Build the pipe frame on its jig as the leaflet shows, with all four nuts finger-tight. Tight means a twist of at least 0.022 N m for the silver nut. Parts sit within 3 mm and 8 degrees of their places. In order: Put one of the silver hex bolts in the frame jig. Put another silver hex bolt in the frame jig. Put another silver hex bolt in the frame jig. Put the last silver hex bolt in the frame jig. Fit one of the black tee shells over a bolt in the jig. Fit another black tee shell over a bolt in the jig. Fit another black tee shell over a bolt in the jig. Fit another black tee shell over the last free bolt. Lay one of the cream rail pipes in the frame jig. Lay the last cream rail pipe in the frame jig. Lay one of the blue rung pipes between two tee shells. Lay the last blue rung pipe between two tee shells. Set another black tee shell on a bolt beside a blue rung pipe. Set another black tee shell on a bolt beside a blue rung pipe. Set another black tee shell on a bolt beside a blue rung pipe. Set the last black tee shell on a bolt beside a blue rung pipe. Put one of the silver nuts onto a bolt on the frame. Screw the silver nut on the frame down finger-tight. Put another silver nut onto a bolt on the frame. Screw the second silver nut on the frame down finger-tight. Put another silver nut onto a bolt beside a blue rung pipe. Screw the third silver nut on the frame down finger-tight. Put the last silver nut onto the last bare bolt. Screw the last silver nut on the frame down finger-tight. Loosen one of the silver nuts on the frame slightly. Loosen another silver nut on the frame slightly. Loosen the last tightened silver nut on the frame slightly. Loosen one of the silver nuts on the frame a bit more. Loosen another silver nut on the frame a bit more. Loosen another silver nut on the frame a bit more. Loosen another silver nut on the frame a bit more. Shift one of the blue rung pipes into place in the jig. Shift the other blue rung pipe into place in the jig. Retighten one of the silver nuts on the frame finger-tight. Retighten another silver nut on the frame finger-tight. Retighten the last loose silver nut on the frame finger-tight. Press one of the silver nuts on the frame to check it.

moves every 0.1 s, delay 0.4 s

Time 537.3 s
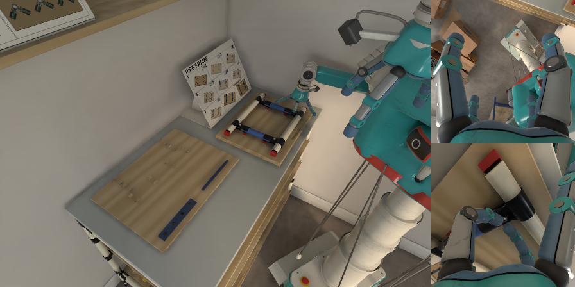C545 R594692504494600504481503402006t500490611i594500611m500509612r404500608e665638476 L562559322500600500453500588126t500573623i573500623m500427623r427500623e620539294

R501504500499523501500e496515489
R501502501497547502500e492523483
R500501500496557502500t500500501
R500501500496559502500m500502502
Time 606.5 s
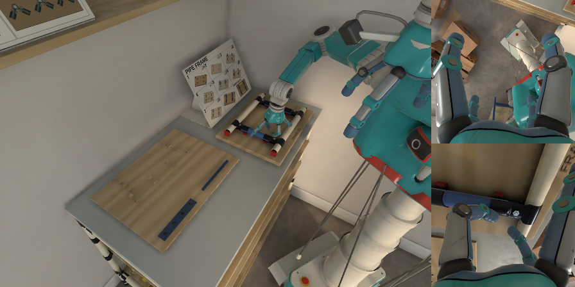C545 R556685457499600501531501405020t500484611i596500609m500517612r403500608e605607504 L562559322500600500453500588126t500573623i573500623m500427623r427500623e620539294

hold
hold
Rt500496503i498500502m500503503r502500502
Rt500482511i492500506m500518511r508500506
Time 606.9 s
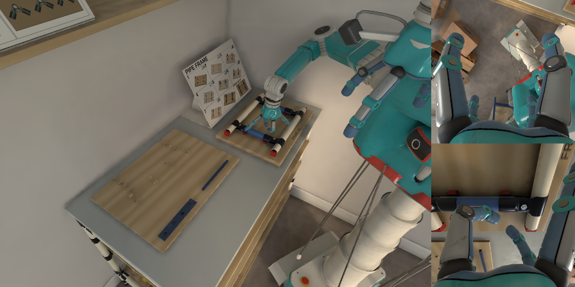C545 R554684458500600500522500402016t500486611i596500609m500515611r403500608e605607504 L562559322500600500453500588126t500573623i573500623m500427623r427500623e620539294

Rt500465514i484500511m500539514r517500511
Rt500451509i480500512m500549509r520500512
Rt500460501i484500509m500542501r516500509
Rt500475497
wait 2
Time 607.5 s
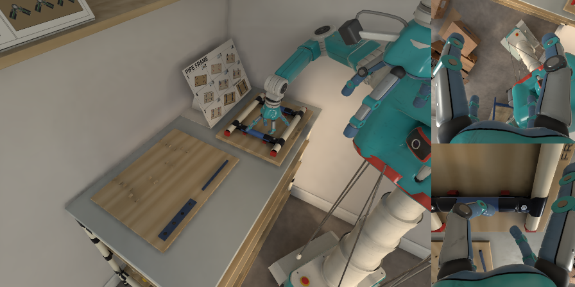C545 R554684458500600500522500402065t500461625i586500616m500539625r414500616e605607504 L562559322500600500453500588126t500573623i573500623m500427623r427500623e620539294

R492498505t500501499i497500500m500499499r503500500
R484499510t500513500i489500500m500490500r511500500
R479502514i488500500m500488500r512500500
R477505515t500511500i489500500m500489500r511500500
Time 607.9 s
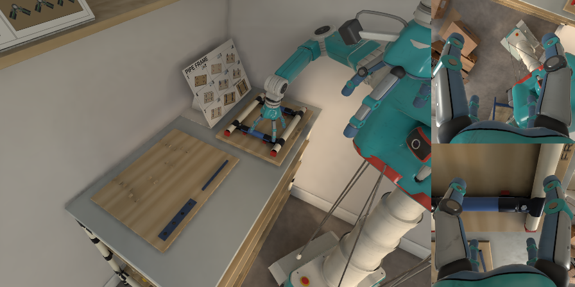C545 R554684458500600500522500402126t500428623i574500623m500572623r426500623e605607504 L562559322500600500453500588126t500573623i573500623m500427623r427500623e620539294

R484509511t500506500i489500500m500489500r511500500
R493511505t500505500i489500500m500489500r511500500
R499507502t500504500i489500500m500489500r511500500
Rt500505500i489500500m500489500r511500500
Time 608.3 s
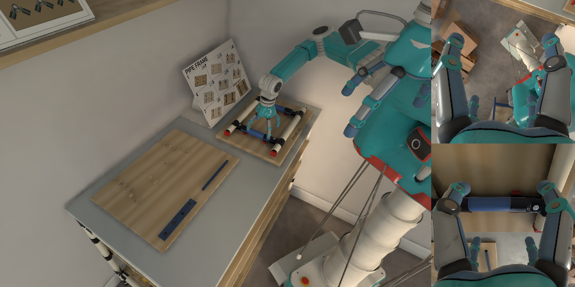C545 R547685463500600500522500402109t500439624i562500624m500562624r438500623e601607503 L562559322500600500453500588126t500573623i573500623m500427623r427500623e620539294

Rt500506500i489500500m500489500r512500500
Rt500508500i489500500m500488500r512500500
Rt500509500i494500500m500495500r505500500
Rt500509500i495500500m500495500r505500500
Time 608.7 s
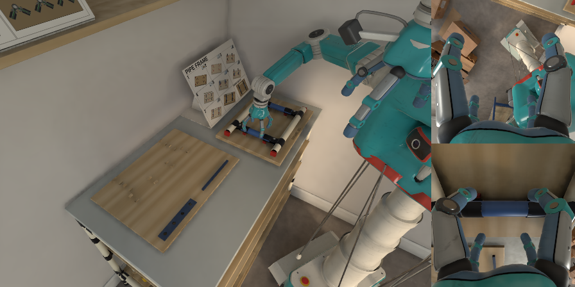C545 R543689465500600500522500402090t500446624i550500624m500549623r450500623e600609503 L562559322500600500453500588126t500573623i573500623m500427623r427500623e620539294

Rt500509500i496500500m500497500
Rt500503499i492500498m500492498r508500498
Rt500514496i477500493m500477493r523500493
R501500500t500505499i494500499m500494499r506500499
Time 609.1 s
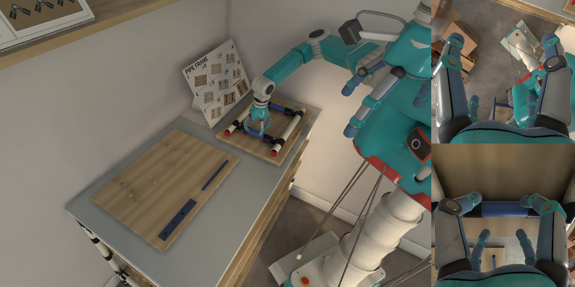C545 R543689465500600500522500402071t500455624i539500624m500539624r461500623e600609503 L562559322500600500453500588126t500573623i573500623m500427623r427500623e620539294

R502508500t500501501i506500502m500506502r494500502
R502516500i512500503m500512503r488500503
R502516499
R502512500
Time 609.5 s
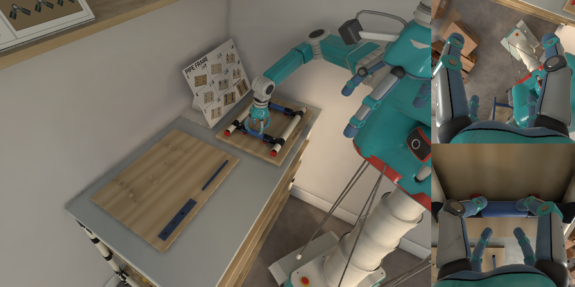C545 R544689465500600500522500402046t500466622i526500620m500525620r474500620e600609503 L562559322500600500453500588126t500573623i573500623m500427623r427500623e620539294

R501506500
hold
hold
hold
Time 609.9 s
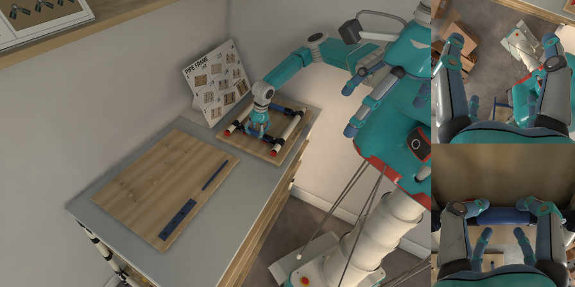C545 R544695465500600500522500402057t500464623i535500623m500535623r465500623e600614502 L562559322500600500453500588126t500573623i573500623m500427623r427500623e620539294

Rt500506500i495500500m500495500r505500500
hold
Rt500506500i495500500m500495500
Rt500506500i495500500m500495500r504500500
Rt500506500i495500500m500495500r504500500
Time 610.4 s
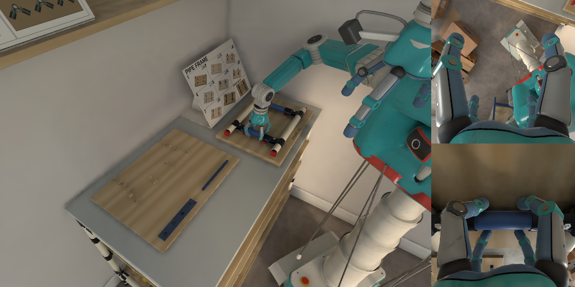C545 R544697465500600500522500402056t500465623i535500623m500535623r465500623e600614502 L562559322500600500453500588126t500573623i573500623m500427623r427500623e620539294

Rt500506500i495500500m500495500r504500500
Rt500501499i495500500m500499500r504500500
Rt500500499i495500500r499500500
Rt500506498i495500498m500494498r505500498
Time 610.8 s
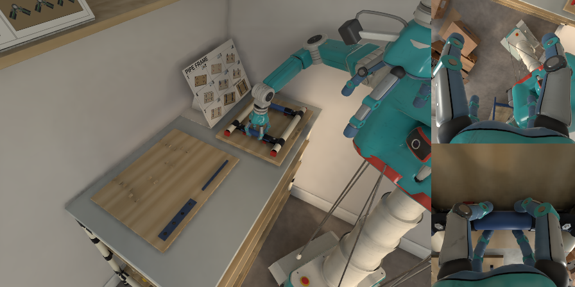C545 R544697465500600500522500402043t500473624i529500623m500529623r470500623e600614502 L562559322500600500453500588126t500573623i573500623m500427623r427500623e620539294

Rt500513496i487500495m500484495r514500495
Rt500518493i479500490m500477490r522500491
Rt500518492i478500489m500476489r523500490
Ri479500490
R501498500r521500491
R502498499t500516493
hold
R502498499
hold
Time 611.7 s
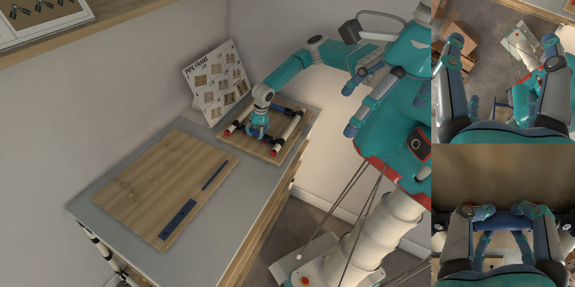C545 R544697465500600500522500402037t500476623i524500622m500526623r474500622e600614502 L562559322500600500453500588126t500573623i573500623m500427623r427500623e620539294

hold
hold
R503498498
hold
R504498498
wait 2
R502498499500500499500
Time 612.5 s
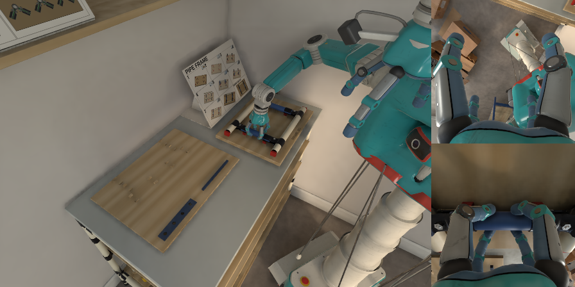C545 R545697465499600500522500402037t500476623i524500622m500526622r474500622e600614502 L562559322500600500453500588126t500573623i573500623m500427623r427500623e620539294

R500498500
hold
R500498500
hold
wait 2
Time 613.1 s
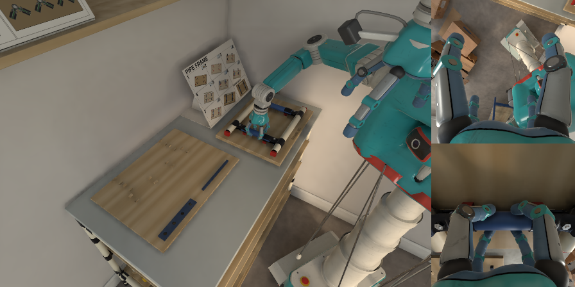C545 R544697465500600500522500402037t500476623i524500622m500526622r474500622e600614501 L562559322500600500453500588126t500573623i573500623m500427623r427500623e620539294

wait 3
Rt500508497i489500496m499488496r511500496
Rt500501500i499500500m500499500r501500500
Rt500499500i501500500m500501500r499500500
R500498500t500498500i502500500m500502500r498500500
Rt500497500i503500500m500503500r497500500
Rt500491500i508500500m500508500r492500500
Rt500489499i510500500m500510500r490500500
Rt500492499i508500500m500506500r494500500
Rt500498500i504500500m500502500r498500500
Ri501500500m500499500
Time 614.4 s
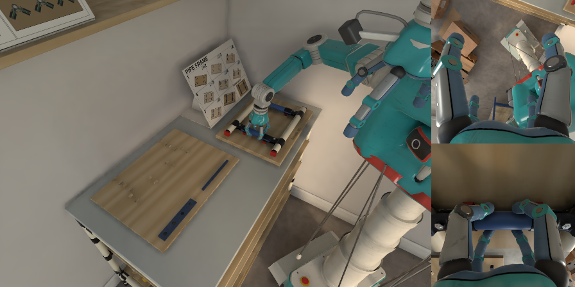C545 R544697465500600500522500402044t500472624i528500623m500530623r471500623e600614501 L562559322500600500453500588126t500573623i573500623m500427623r427500623e620539294

R500491500500501500500
R499479501500504500500
R495473504500514500500
R489475508500529500500
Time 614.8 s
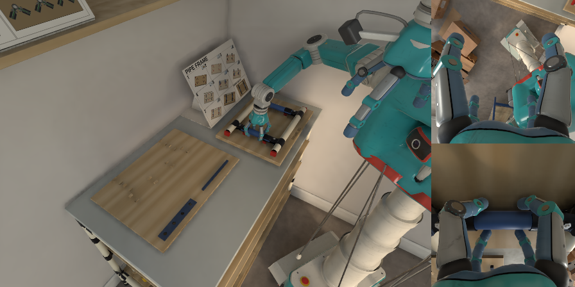C545 R544697465500600500522500402060t500463623i536500623m500537623r463500623e600614501 L562559322500600500453500588126t500573623i573500623m500427623r427500623e620539294

R487481509500534500500
R489486507500528500500
R493491504500517500500
R498495502500507500500
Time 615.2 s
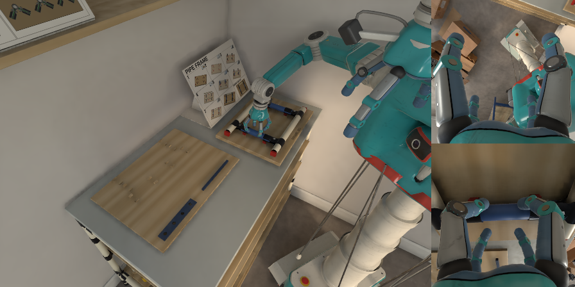C545 R542688466500600500506500400058t500464623i536500623m500536623r464500623e600610502 L562559322500600500453500588126t500573623i573500623m500427623r427500623e620539294

hold
R501499500500500500500
hold
Rt500498501i503500501m500502501r497500501
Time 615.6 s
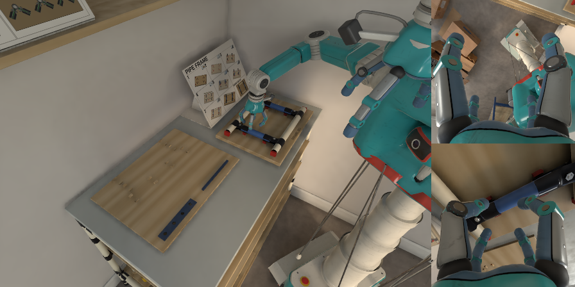C545 R538684468500600500471500404058t500464623i536500623m500536623r464500623e599610502 L562559322500600500453500588126t500573623i573500623m500427623r427500623e620539294

Rt500489503i514500502m500511503r485500502
Rt500477503i536500499m500524503r465500500
Rt500472500i548500491m500531500r454500492
Rt500476497i540500488m500527497r461500488
Rt500484497i528500485r472500485
